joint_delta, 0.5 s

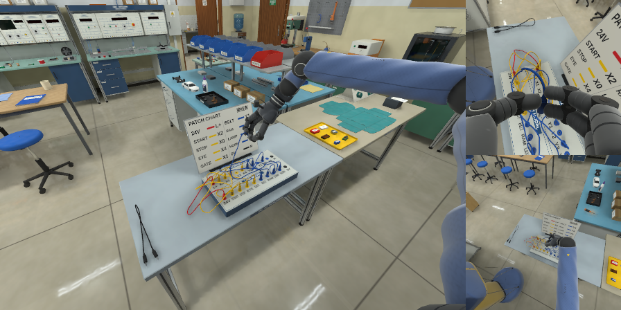R joints 103 54 -102 96 -59 30 141, 821 -251 290, 4 58 -82, 100 -1 4, 2, tips 0 -14 158, 15 10 160, -15 12 160. Torso joints 723. Base. Head -13 38. Camera 140 -26 751, 76 -17 -62, -22 -97 0

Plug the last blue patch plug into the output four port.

R343529527283687753379498t500513492i500490494m500488493 T501
